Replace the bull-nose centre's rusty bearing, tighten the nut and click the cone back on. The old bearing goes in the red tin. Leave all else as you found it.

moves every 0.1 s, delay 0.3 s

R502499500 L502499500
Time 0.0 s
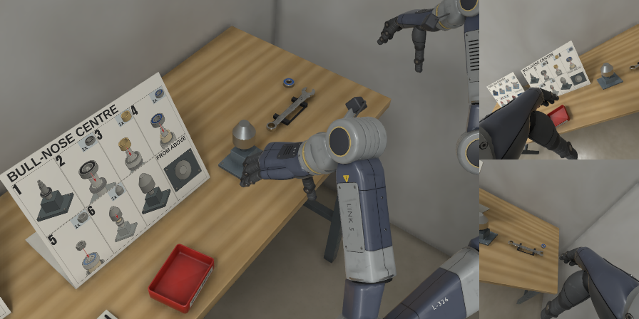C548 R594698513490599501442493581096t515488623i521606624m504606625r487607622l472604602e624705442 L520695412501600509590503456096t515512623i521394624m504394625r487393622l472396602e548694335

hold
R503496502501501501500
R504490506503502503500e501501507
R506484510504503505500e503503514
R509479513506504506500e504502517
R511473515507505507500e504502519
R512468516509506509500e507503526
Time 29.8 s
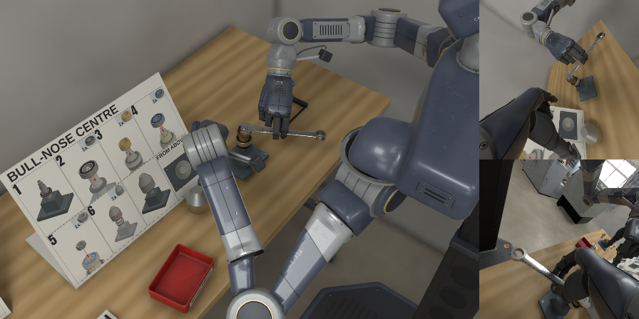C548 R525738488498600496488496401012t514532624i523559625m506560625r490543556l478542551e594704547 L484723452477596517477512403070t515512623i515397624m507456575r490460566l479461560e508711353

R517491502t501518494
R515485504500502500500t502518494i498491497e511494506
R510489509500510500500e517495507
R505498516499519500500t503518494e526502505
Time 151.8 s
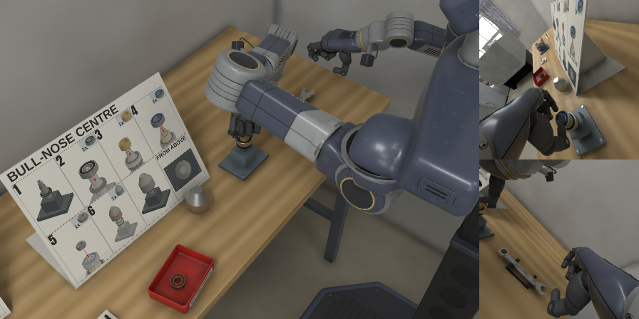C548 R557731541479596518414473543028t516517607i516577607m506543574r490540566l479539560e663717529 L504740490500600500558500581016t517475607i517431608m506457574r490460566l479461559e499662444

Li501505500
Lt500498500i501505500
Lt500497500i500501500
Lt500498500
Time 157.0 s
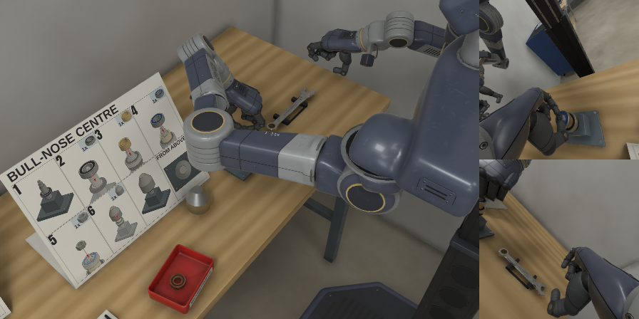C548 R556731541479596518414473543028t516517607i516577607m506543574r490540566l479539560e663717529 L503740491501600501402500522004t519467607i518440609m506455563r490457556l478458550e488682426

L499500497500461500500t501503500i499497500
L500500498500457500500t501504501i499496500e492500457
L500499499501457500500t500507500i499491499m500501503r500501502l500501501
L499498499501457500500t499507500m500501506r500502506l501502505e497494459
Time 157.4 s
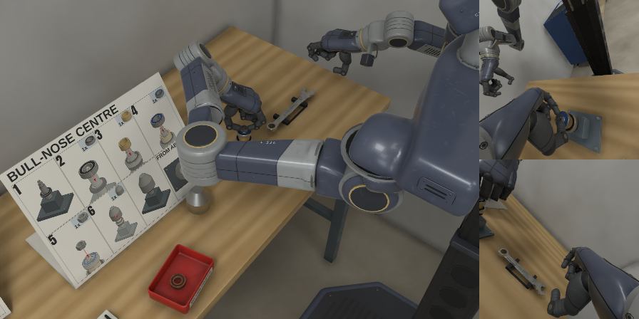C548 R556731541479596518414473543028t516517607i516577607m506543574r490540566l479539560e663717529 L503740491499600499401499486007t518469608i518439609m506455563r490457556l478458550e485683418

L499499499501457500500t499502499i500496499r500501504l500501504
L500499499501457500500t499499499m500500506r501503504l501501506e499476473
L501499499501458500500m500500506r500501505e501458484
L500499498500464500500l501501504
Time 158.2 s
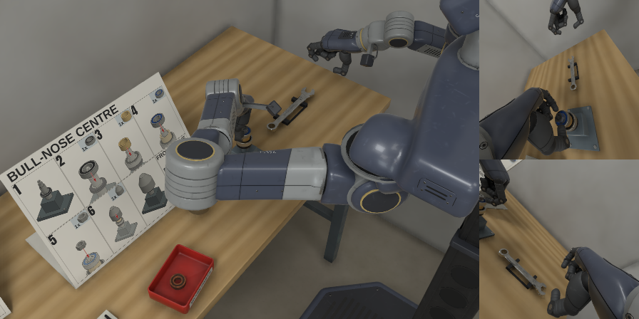C548 R556731541479596518414473543028t516517607i516577607m506543574r490540566l479539560e663717529 L502740490499600499482499402016t517475607i517431608m506457574r490460565l479461559e483666392

L501500499500473500500e495523502
L499499499500469500500
L500499499500463501500
L501499499500459501500
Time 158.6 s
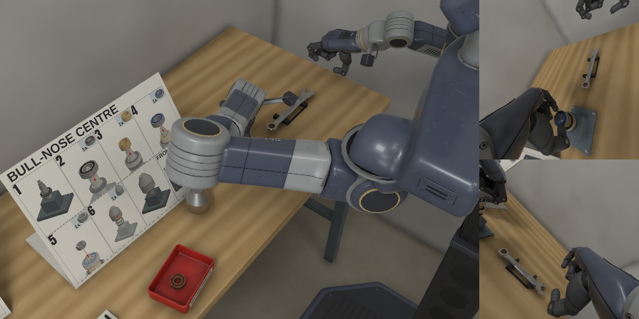C548 R557731541479596518414473544028t516517607i516577607m506543574r490540566l479539560e663717529 L503740490500600499520499402016t517475607i517431608m506457574r490460566l479461559e485657395

L501499500501457501500e502510540
L501500499500456500500
L501500498499456500500e507509544
L501500498499457500500e511502544
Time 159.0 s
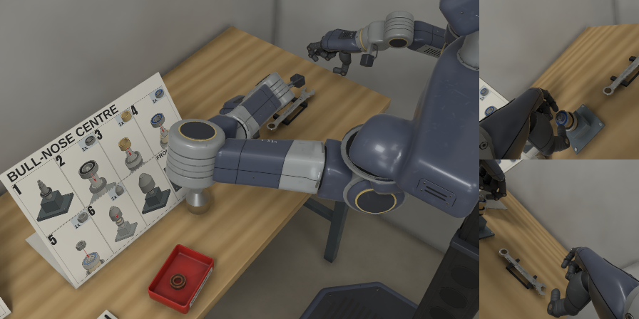C548 R556731541479596518414473543028t516517607i516577607m506543574r490540566l479539560e663717529 L503740490500600500576500435016t517475607i517431608m506457574r490460566l479461559e483666407

L501500498499457500500
L502501498499457500500e514507537
L503501498499457500500e517494536
L502500499499457500500e520481534
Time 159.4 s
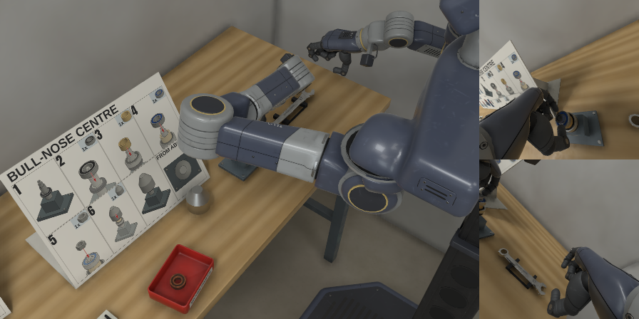C548 R556731541479596518414473544028t516517607i516577607m506543574r490540566l479539560e663717529 L503740490501600501599500487016t517475607i517431608m506457574r490460566l479461559e486668421

L501500499499457500500e522477531
L501500499499461500500e519484524
L501499499500469500500e513492516
L500499499500479500500e509494510
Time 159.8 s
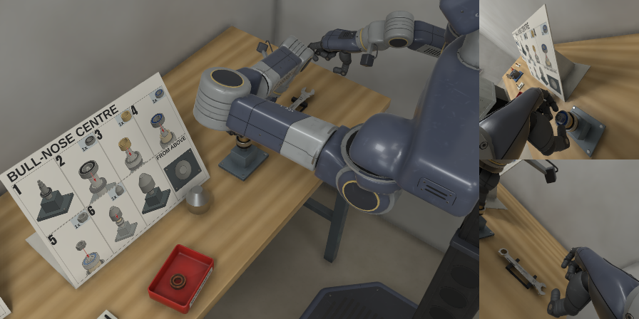C548 R557731541479596518414473544028t516517607i516577607m506543574r490540566l479539560e663717529 L504741490500600500582500557016t517475607i517431608m506457574r490460566l479461559e495664440

L500500498500490500500
hold
hold
hold
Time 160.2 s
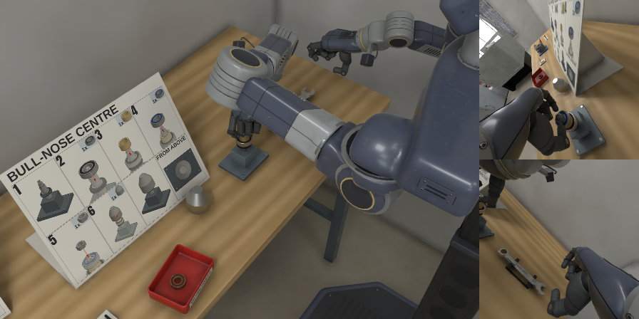C548 R556731541479596518414473543028t516517607i516577607m506543574r490540566l479539560e663717529 L504740490500600500559500581016t517475607i517431608m506457574r490460566l479461559e499661444

Lt500495500i500505500
hold
Li500505500
Li501505500
Li501505500
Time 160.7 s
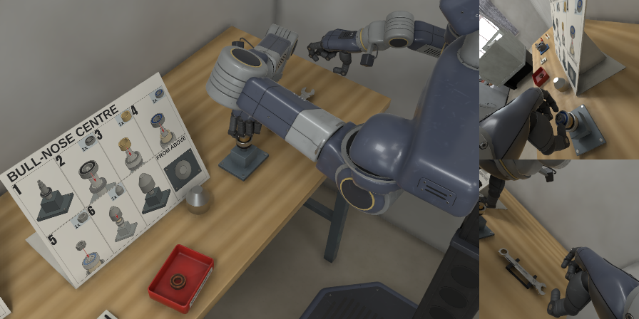C548 R557731541479596518414473543028t516517607i516577607m506543574r490540566l479539560e663717529 L504740490500600500558500581012t517473607i517434608m506457574r490460566l479461559e499661445

Lt501498500i501505500
Lt501497500i500501500
hold
Lt500493496i501509495m500500499r500500499l500500499
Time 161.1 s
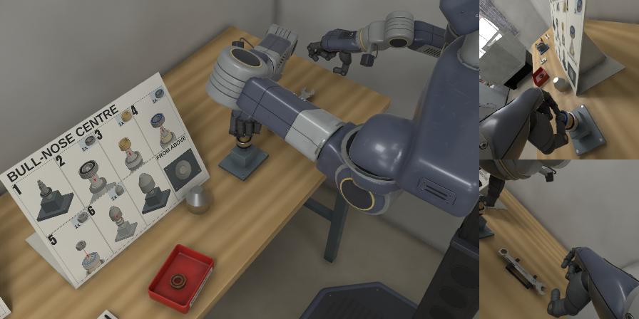C548 R557731541479596518414473543028t516517607i516577607m506543574r490540566l479539560e663717529 L504740490500600500558500581006t517469607i518440609m506457574r490460566l479461559e499661445

Lt501485491i503517489m500500497r500500497l500500497
Lt502478486i505523484
L500499499t503478487m500500497r500500497l501499497
L500499499500504500500t502477486i504523484m500500497r500500497l501499498
L500499499500512500500i505524483m500500497l501499498
L499500499501522499500m500500497r500500497l500500498e498490494
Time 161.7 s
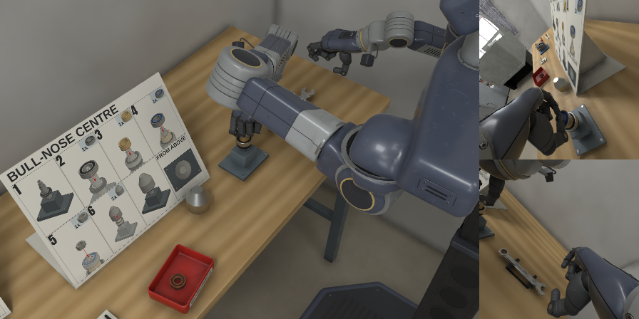C548 R557731541479596518414473543028t516517607i516577607m506543574r490540566l479539560e663717529 L504740490500600500558500581004t518467606i519440608m506457571r490460563l479460556e499661445

L499500499501531499500
L499500499500535500500m500500497r500499497l500500498
L499500499500537500500e494487485
L499500500500538500500m500500497l500499498
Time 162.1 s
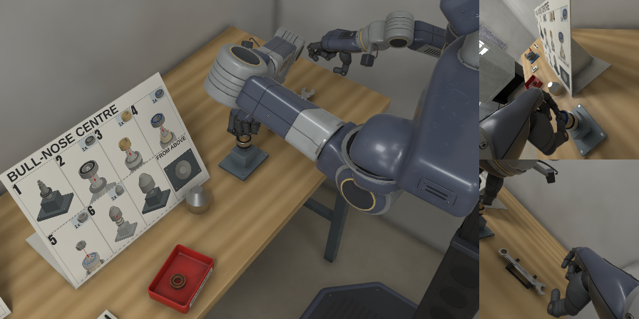C548 R557731541479596518414473543028t516517607i516577607m506543574r490540566l479539560e663717529 L504740490501600500576499565004t519467607i518440609m506456567r490460560l479460554e499658443

L499500500500538500500e493486479
L500500500500537500500m500499498r500499499
L500500500500537500500e485501470
L500500501500537500500
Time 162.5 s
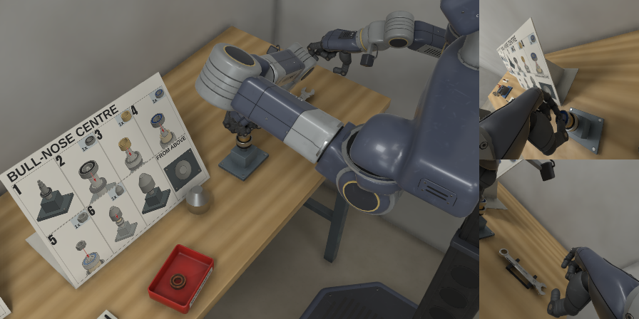C548 R556731541479596518414473543028t516517607i516577607m506543574r490540566l479539560e663717529 L503740489501600500599500514004t519467607i518440609m506456564r490459557l478459552e496653436

L501500501501537500500m500499500r499499499l500499499
L501500501501537500500e489502463
L502500501500537500500e489506461
L502500501500537500500
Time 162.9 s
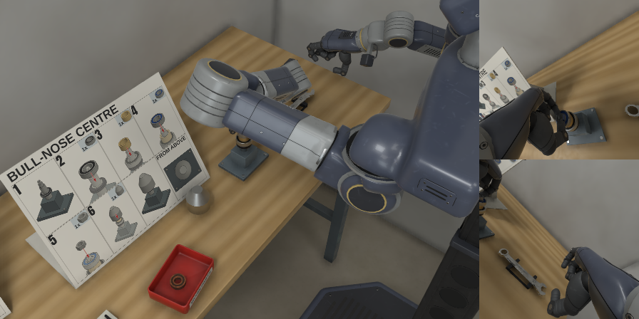C548 R556731541479596518414473543028t516517607i516577607m506543574r490540566l479539560e663717529 L502740489500600500588500452004t519467607i518440609m506455563r490458556l478459551e489650419

L502500501500537499500
L503500500500535499500e498501476
L503500500500531500500e496509479
L503500499500528500500e497509486
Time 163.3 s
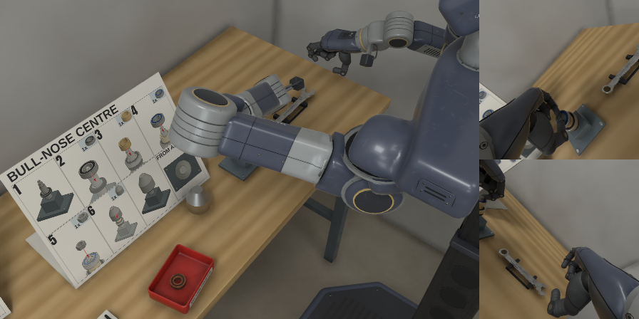C548 R556731541479596518414473543028t516517607i516577607m506543574r490540566l479539560e663717529 L502740490500600499548499412004t519467607i518440609m506455563r490458556l478458551e487651404

L503500499500526500500
L503500500500525500500e495519490
L504500500500525499500e491544485
L504500499500528499500e491561484
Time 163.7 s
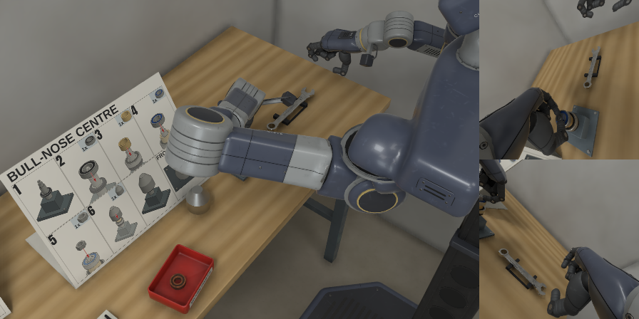C548 R556731541479596518414473544028t516517607i516577607m506543574r490540566l479539560e663717529 L502740490499600499511499401004t519467607i518440609m506455563r490458556l478458551e486653398

Re499500500 L503500499500534499500
L504501499500537499500
L504501498499538500500
L504501498499538500500e500517528
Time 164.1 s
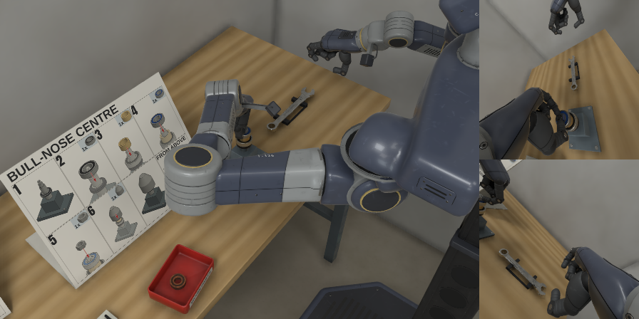C548 R556731541479596518414473543028t516517607i516577607m506543574r490540566l479539560e663717528 L502740491500600500464500407004t519467607i518440609m506455563r490458556l478458551e483674392

L504501498499538500500t501477484i506524481r500499500e501509533
L503501497499539500500e503507535
L503501497499539500500
L503501497499538500500e507501539
